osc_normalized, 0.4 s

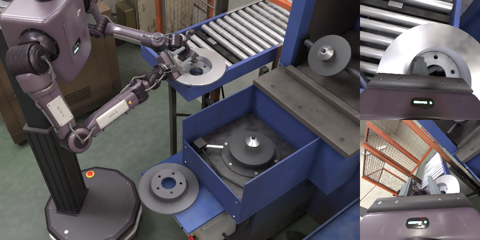R 473 222 1167, 50 87 1, 58 -33 -74, 41. L 481 471 952, 37 49 -79, 80 -60 0, 0. Camera 691 -1074 2149, -13 68 -72, 98 18 0

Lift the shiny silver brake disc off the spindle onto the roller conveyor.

[0.001, -0.022, 0.004, 0.000, 0.000, 0.000, 0.26, -0.015, 0.135, -0.019, 0.000, 0.000, 0.005, 1.00]
